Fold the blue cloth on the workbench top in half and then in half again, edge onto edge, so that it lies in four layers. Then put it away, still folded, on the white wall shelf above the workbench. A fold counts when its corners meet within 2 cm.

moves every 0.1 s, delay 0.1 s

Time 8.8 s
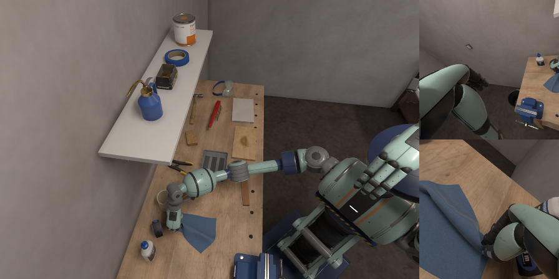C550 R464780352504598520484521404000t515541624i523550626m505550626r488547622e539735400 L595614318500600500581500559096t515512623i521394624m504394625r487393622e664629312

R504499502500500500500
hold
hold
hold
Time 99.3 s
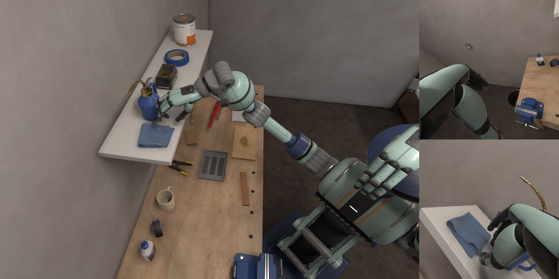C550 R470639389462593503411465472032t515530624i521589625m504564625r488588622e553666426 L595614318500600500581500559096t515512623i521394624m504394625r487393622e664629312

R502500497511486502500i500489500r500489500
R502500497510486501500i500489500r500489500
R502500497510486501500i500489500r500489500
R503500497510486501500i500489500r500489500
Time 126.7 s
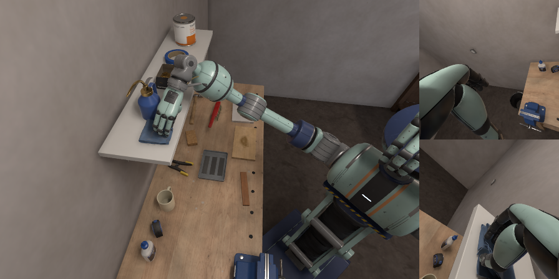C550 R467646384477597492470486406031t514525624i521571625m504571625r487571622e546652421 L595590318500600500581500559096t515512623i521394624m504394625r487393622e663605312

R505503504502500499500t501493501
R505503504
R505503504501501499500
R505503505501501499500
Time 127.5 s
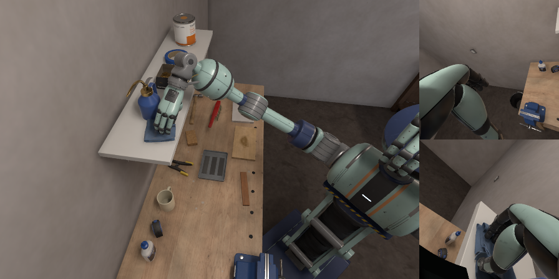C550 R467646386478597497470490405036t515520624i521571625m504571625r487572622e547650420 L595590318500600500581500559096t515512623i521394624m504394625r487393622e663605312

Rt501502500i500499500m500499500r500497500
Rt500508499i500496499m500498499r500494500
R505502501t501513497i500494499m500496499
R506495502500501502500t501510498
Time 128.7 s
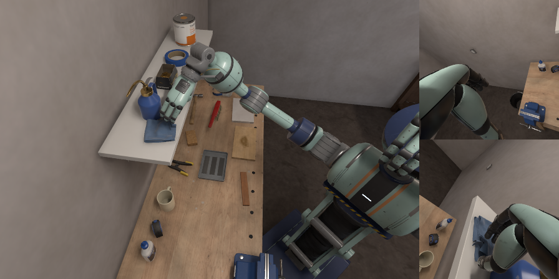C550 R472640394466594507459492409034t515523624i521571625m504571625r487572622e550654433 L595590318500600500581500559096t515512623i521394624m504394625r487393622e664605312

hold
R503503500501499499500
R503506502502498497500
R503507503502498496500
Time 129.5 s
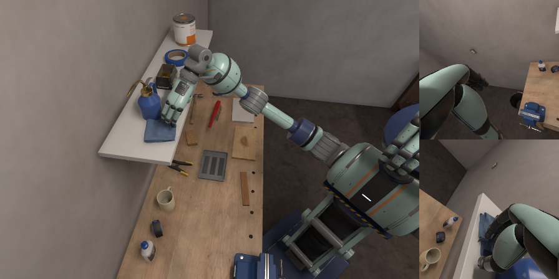C550 R472643395471595510462498408034t515523624i521571625m504572625r487572622e549653432 L595590318500600500581500559096t515512623i521394624m504394625r487393622e664605312

R502503505
R502502504
hold
hold
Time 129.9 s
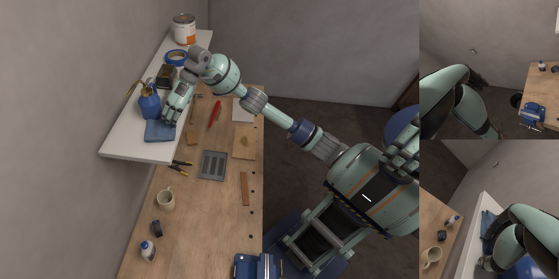C550 R472644396471595510462498408034t515523624i521571625m504572625r487572622e549654433 L595590318500600500581500559096t515512623i521394624m504394625r487393622e664605312

hold
hold
R503500501
R503500501
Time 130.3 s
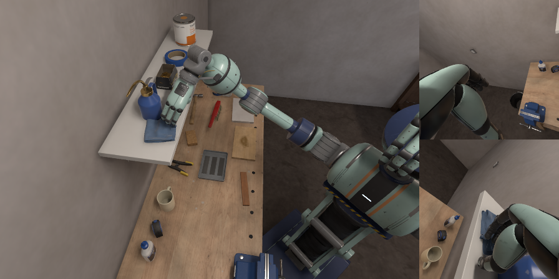C550 R472644396471595510462498408034t515523624i521571625m504572625r487572622e549654433 L595590318500600500581500559096t515512623i521394624m504394625r487393622e664605312

R503500499
R502500497
R502500496
R502500497
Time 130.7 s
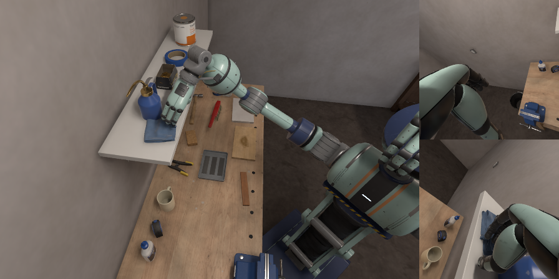C550 R472645395471595510462498408034t515523624i521571625m504571625r487572622e549654432 L595590318500600500581500559096t515512623i521394624m504394625r487393622e664605312

R502500497
R502500498
R502500498
R502500498
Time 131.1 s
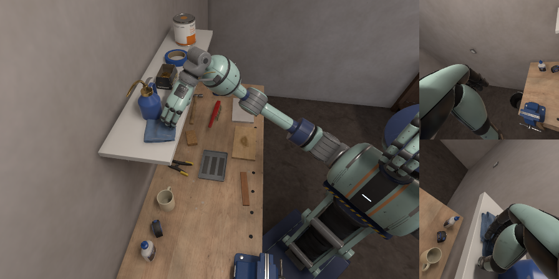C550 R472645394471595510461498408034t515523624i521571625m504571625r487572622e549654432 L595590318500600500581500559096t515512623i521394624m504394625r487393622e664605312

hold
hold
hold
hold
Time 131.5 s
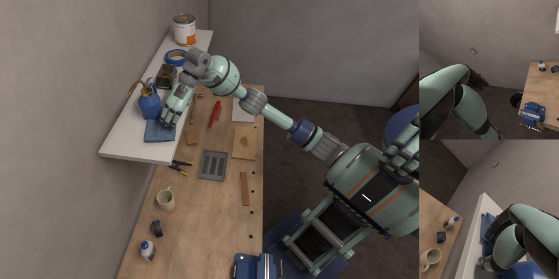C550 R471645393471595510462498408034t515523624i521571625m504571625r487572622e549654431 L595590318500600500581500559096t515512623i521394624m504394625r487393622e664605312

hold
R503499500
hold
hold
R503500501
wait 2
R502498497499500499500
R502497493499499498500
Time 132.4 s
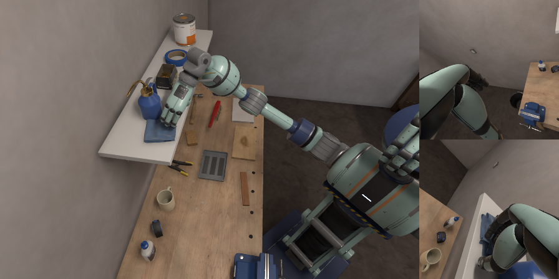C550 R472645393471595510461498408034t515523624i521571625m504571625r487572622e549654431 L595590318500600500581500559096t515512623i521394624m504394625r487393622e664605312

R501497490499499498500
R500499491499499497500
R500501492499499497500
R500503494498499497500
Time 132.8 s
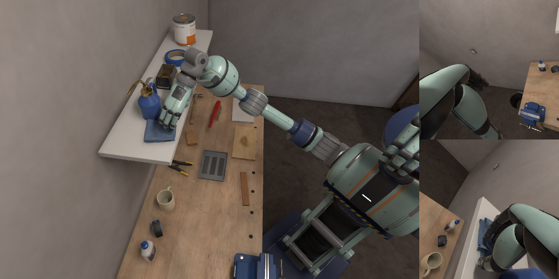C550 R471644389475596508463498407034t515523624i521571625m504571625r487572622e548651425 L595590318500600500581500559096t515512623i521394624m504394625r487393622e664605312

R500504496498499497500
R501504499
R503504499500500499500
R503504500
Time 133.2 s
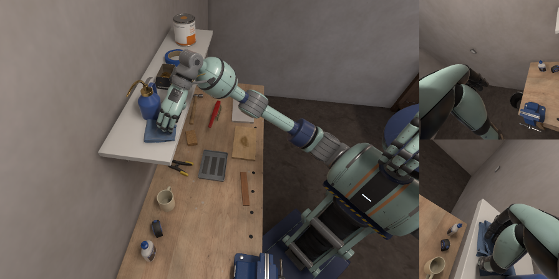C550 R470645387478597506464498407034t515523624i521571625m504571625r487572622e547651423 L595590318500600500581500559096t515512623i521394624m504394625r487393622e664605312

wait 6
R503501501
Ri500500501
hold
R503501500
Rt500502500i500497500m500498500r500498500
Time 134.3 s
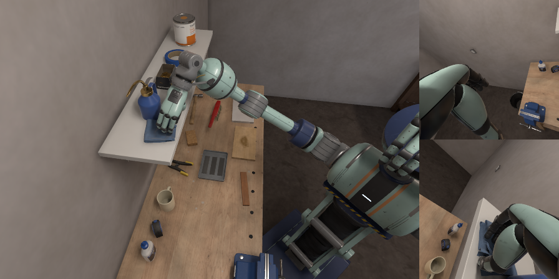C550 R470646387478597506463498407034t515522624i521571626m504571625r487572622e547651423 L595590318500600500581500559096t515512623i521394624m504394625r487393622e664605312

R502502499t500505500i500495499m500495500r500495500
R502502498
R502501498i500496500m500499500r500494500
R503501498t501512497i500492498m500498499r500494500
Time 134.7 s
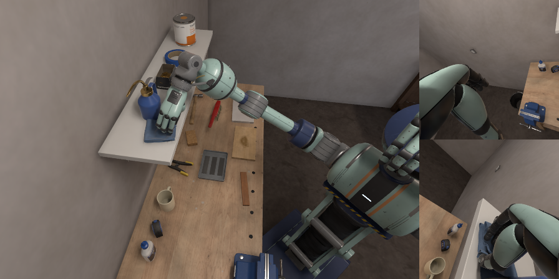C550 R469646386478597506463498407024t515527624i521566625m504567625r487566622e547651422 L595590318500600500581500559096t515512623i521394624m504394625r487393622e664605312

R503501499t502520494i500487497m500495498r500495500
Rt502517495r500496500
Rt500506498i500496499r500497500
Rt499498502i500500501m500499501r500497500
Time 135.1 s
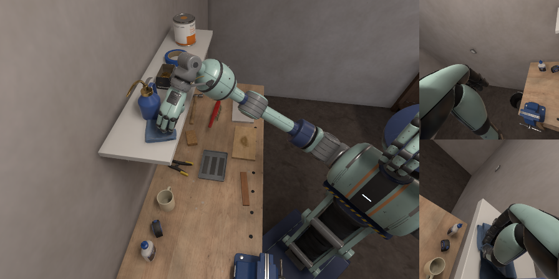C550 R469646386478597506463498407002t516542620i521556623m504563623r487561622e547651422 L595590318500600500581500559096t515512623i521394624m504394625r487393622e664605312

Rt499495502i500501501
Rt499494502r500498500
Rt500496501m500499500r500497500
hold
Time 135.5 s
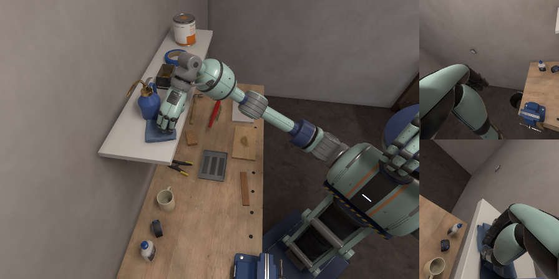C550 R469646386478597506463498407008t515537623i521557624m504562624r487558622e547651422 L595590318500600500581500559096t515512623i521394624m504394625r487393622e664605312

hold
R504501501498498501500t500499501
R504502502495495501500t500498501i500501501m500500501
R503503503493493502500t500497501m500501501
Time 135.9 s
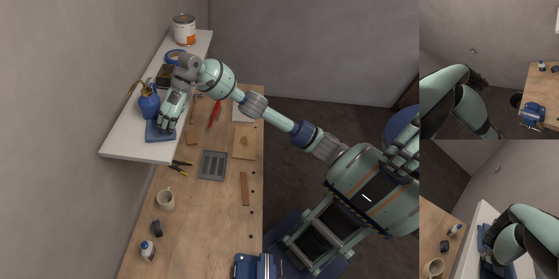C550 R469646386477597503466495406009t515535623i521557624m504562625r487556622e547652423 L595590318500600500581500559096t515512623i521394624m504394625r487393622e664605312

R502504503493493502500m500500501r500499500
R503504502495495502500t500499500
R503503501
R502503500499499500500
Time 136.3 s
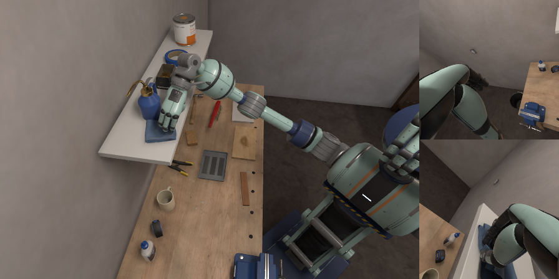C550 R469646386474596494473487404010t515534623i521557625m504562626r487555622e546654426 L595590318500600500581500559096t515512623i521394624m504394625r487393622e664605312

hold
Rt500499501
hold
R502500500t500498501i500502501m500501500r500501500
R503497500t500495501i500506501m500503500r500507500
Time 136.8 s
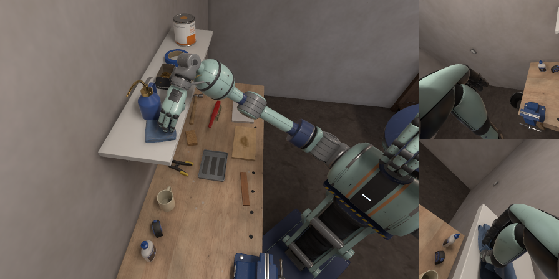C550 R469646386475597494474487404011t515534624i521557625m504562626r487555622e546654425 L595590318500600500581500559096t515512623i521394624m504394625r487393622e664605312

R503494499t500493500i500509500m500505499r500512500
R504492498t500494500i500509500m500505500
R506493496502500499500r500507500
R508495495504500499500
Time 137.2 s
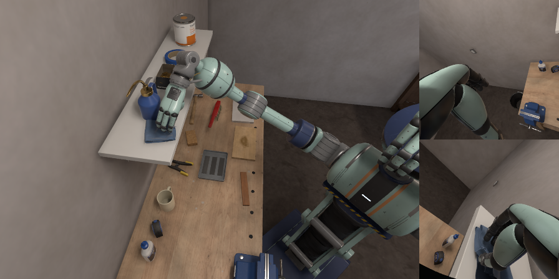C550 R468643385476597494474488404026t515527624i521567625m504567625r487567622e547650421 L594590318500600500581499559096t515512623i521394624m504394625r487393622e664605312

R509497496504500499500
R507500498
hold
hold
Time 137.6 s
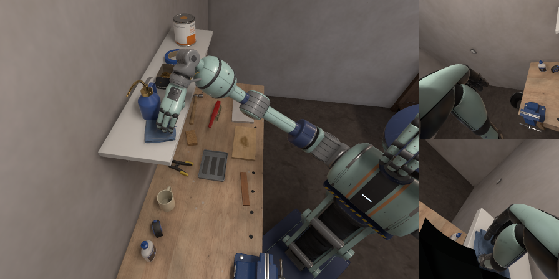C550 R470642384477597498474492404027t515526624i521568625m504568625r487569622e547647418 L595590318500600500581500559096t515512623i521394624m504394625r487393622e664605312

R505501501500501500500
R505498502500505498500
R506496502501508496500
R506497501501506497500
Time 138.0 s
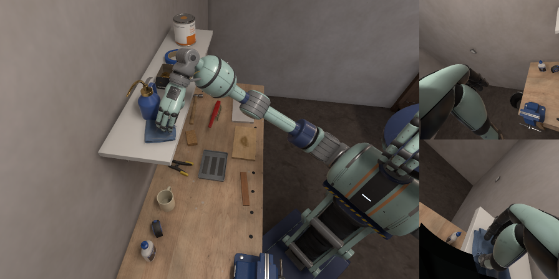C550 R469641385480598500468493406027t515526625i521568625m504568625r487569622e548645416 L595590318500600500581500559096t515512623i521394624m504394625r487393622e664605312

hold
hold
hold
hold
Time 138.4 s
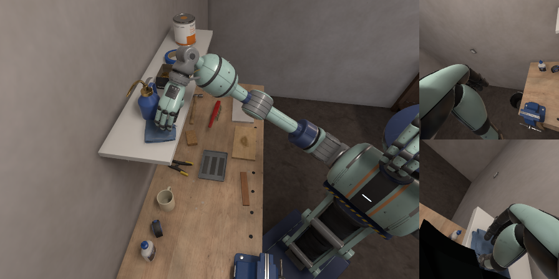C550 R469640385481598501466494406027t515526625i521568625m504568625r487569622e549643414 L595590318500600500581500559096t515512623i521394624m504394625r487393622e664605312

hold
R508503500500504498500t500504500i500496500m500496500r500496500
R508503501500507496500t500506500i500495500m500495500r500495500
R507503501500507496500t500506500i500495500m500494500r500495500
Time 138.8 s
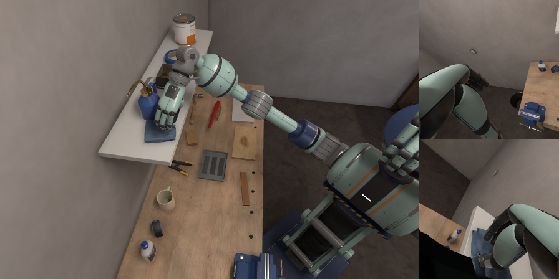C550 R469641385484599502461495408020t515529625i521565625m504564626r487565622e549643414 L595590318500600500581500559096t515512623i521394624m504394625r487393622e664605312

R506503500499506497500t500503499i500498499m500499499r500496500
R506504499t501511496i500493498m500496498
Rt500501500i500499500m500499500
R507504500t500506499i500497500m500497500
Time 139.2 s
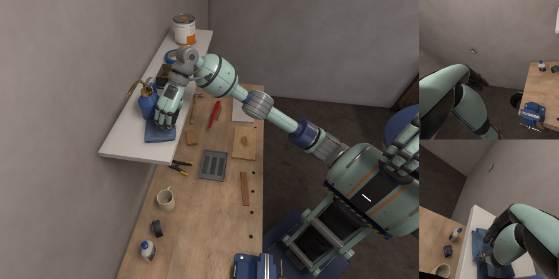C550 R469641385487599502456496410007t516537622i521559624m504560624r487562622e549643413 L595590318500600500581500559096t515512623i521394624m504394625r487393622e664605312

Rt501511496i500494498m500496499
Rt500496501i500501500m500501500
Ri500503501m500502501
hold
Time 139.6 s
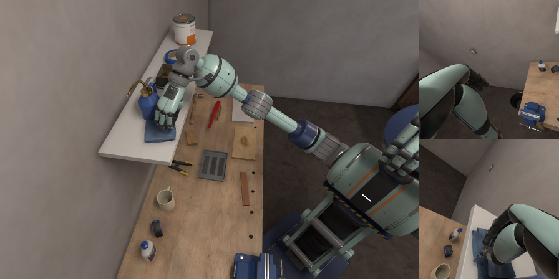C550 R469641385486599502456496410008t516536623i521559624m504560625r487561622e549643414 L595590318500600500581500559096t515512623i521394624m504394625r487393622e664605312

hold
hold
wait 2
R507503502500500501500
R507503503
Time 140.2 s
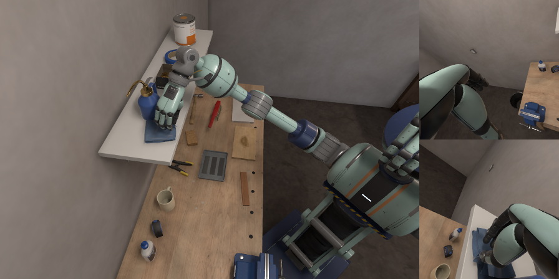C550 R469641385486599502456496410013t515533624i521560625m504561625r487561622e549644415 L595590318500600500581500559096t515512623i521394624m504394625r487393622e664605312

R507504503
R506505502499500500500
R505507500
R505507498e497501492
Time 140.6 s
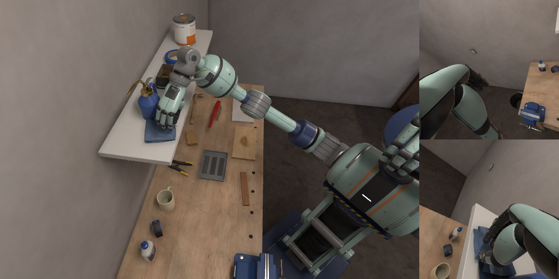C550 R470642386486599502456495410013t515533624i521560625m504561625r487561622e548647418 L595590318500600500581500559096t515512623i521394624m504394625r487393622e664605312

R505506497
R504505499
R504505498
R504505499
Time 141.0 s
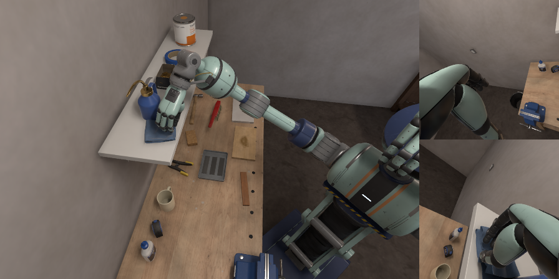C550 R470644385486599502456495410013t515533624i521560625m504561625r487561622e548648421 L595590318500600500581500559096t515512623i521394624m504394625r487393622e664604312

R504505499
R504505499
R504503499
hold
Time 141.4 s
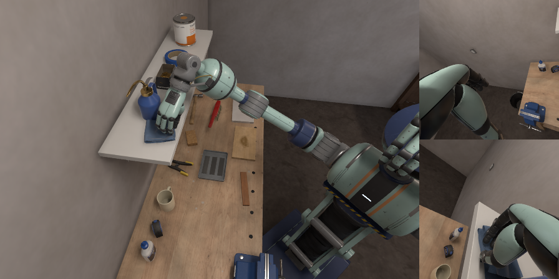C550 R470646384486599502456495410013t515533624i521560625m504561625r487561622e547650422 L595590318500600500581500559096t515512623i521394624m504394625r487393622e664604312

hold
R504502500500499506500
R504502501500499510500
R504502502500499508500i500501501
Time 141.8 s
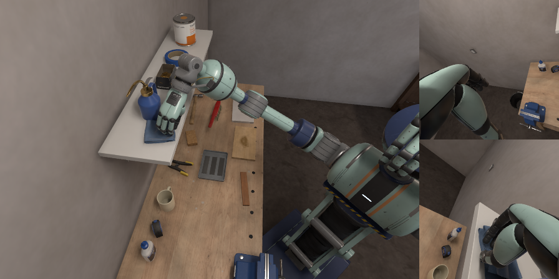C550 R470646384479598502457492410013t515533624i521560625m504561625r487561622e547653427 L595590318500600500581499559096t515512623i521394624m504394625r487393622e664604312

hold
hold
hold
R501502501501495500500t500499500i500501500m500502500r500502500
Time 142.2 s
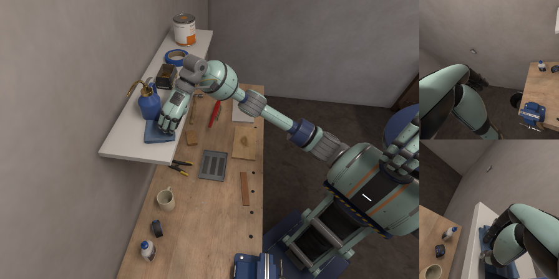C550 R470646384476597502458491410013t515532624i521561626m504561625r487561622e547654428 L595590318500600500581500559096t515512623i521394624m504394625r487393622e664604312

R502502503501491501500t500495500i500506500m500505500r500505500
R503502505501490501500t500492500i500511500m500508500r500508500
R503502505501492500500t500489500i500515499m500510500r500510500
R502502504502493500500t500487500i501518499m500511500r500511500
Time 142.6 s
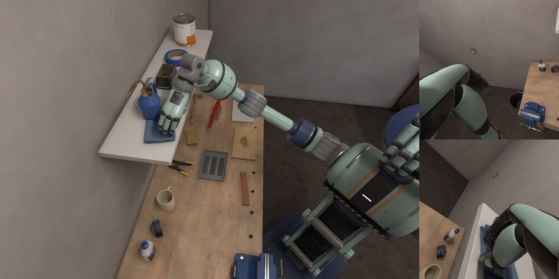C550 R470646385475597500469492405029t515526624i521570625m504569625r487570622e547653427 L595590318500600500581500559096t515512623i521394624m504394625r487393622e664604312

R503502503502493500500t500487500i501515499m500508500
R503502503502494501500t500489500i500510499
R503502504501495501500t501491500
R503502506501496501500i500496501
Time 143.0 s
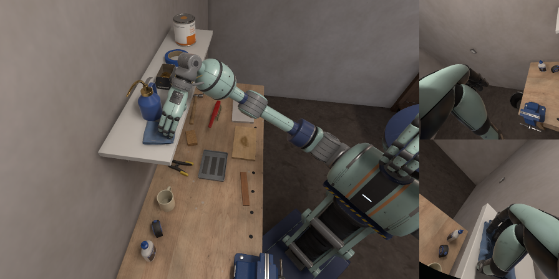C550 R470646386474597501477494403051t514515624i521585624m504577625r487577622e547652424 L595590318500600500581500559096t515512623i521394624m504394625r487393622e664604312

R503502506500496501500t501499501i500498502r500499500
R503502505500497500500t501509500i500495501m500498499r500497500
R503503503500498500500t501518498i500492500m500496499
R503503502t501524496i500487499m500494499
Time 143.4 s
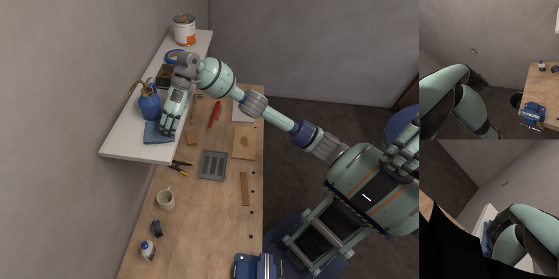C550 R470646388473596500481495402041t515521624i521580625m504575625r487575622e547651424 L595590318500600500581500559096t515512623i521394624m504394625r487393622e664604312

Rt501516497m500494499r500498500
Rt500505499r500496500
Rt500498501m500496500r500494500
Rt499495502i500499500r500494500
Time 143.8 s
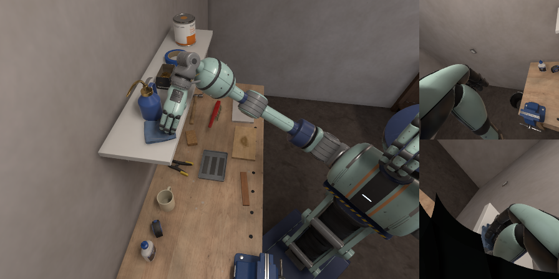C550 R470646388473596499482494402020t516535621i521571625m504569624r487571622e547651424 L595590318500600500581500559096t515512623i521394624m504394625r487393622e664604312

Rt500497501m500498501
Rt500499501i500499500m500498501r500497500
Rt500499500
R503502499t500498501
R503502497r500498500
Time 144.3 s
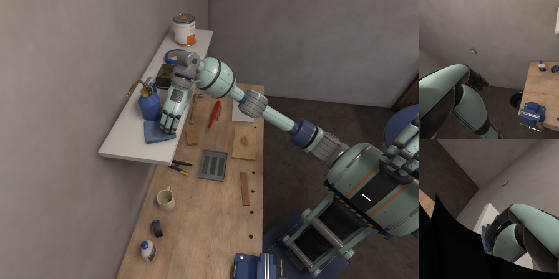C550 R470646388473596499482494402022t516532623i521571625m504566625r487566622e547651424 L595590318500600500581500559096t515512623i521394624m504394625r487393622e664604312

R502503495t500497501i500500501
R502502494500501499500
R503502493
R503503493501502499500r500499500
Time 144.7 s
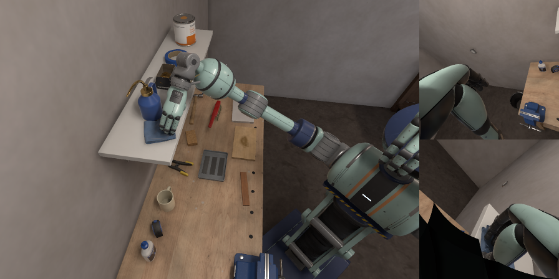C550 R470646386474596500481494402023t515529624i520569625m504566625r487564622e547651422 L595590318500600500581500559096t515512623i521394624m504394625r487393622e664604312

R502503494
R502503494500501500500
R502503494500501500500
R502503494
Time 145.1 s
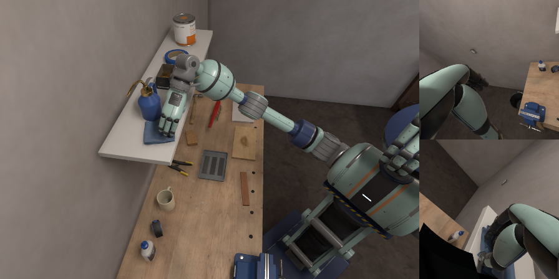C550 R469646383474597500479495402023t515529624i520569625m504566625r487563622e546651421 L595590318500600500581500559096t515512623i521394624m504394625r487393622e664604312

R502503494500501499500
R502503494500501499500
R502503495
R503503498
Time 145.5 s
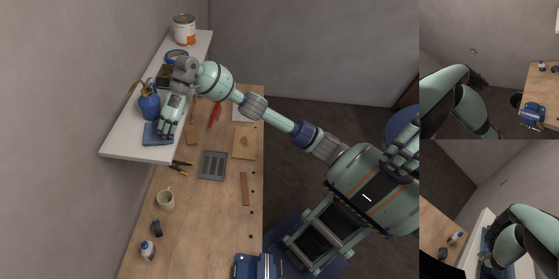C550 R469646381475597500478495403023t515529624i520569625m504566625r487563622e546650420 L595590318500600500581500559096t515512623i521394624m504394625r487393622e664604312

R503503500500501500500
hold
hold
Rt499494500
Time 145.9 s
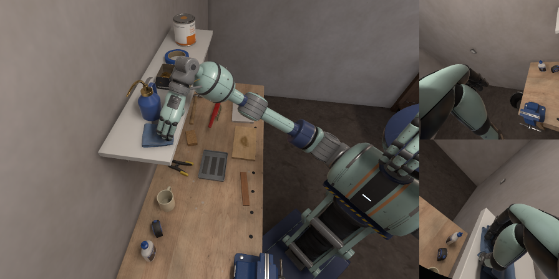C550 R469646380475597500477494403023t515529624i520569625m504566625r487563622e546651420 L595590318500600500581500559096t515512623i521394624m504394625r487393622e664604312

Rt497478500
Rt495472500
hold
Rt498488500
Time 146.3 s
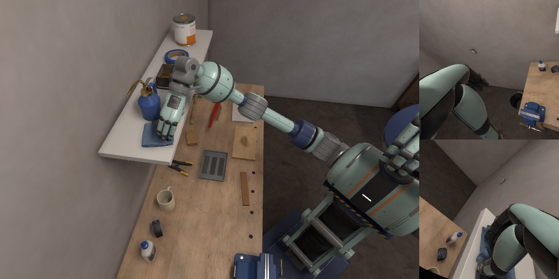C550 R469646380475597500477494403047t512506624i520569625m504566625r487563622e546651420 L595590318500600500581500559096t515512623i521394624m504394625r487393622e664604312

hold
hold
hold
hold
R504500501
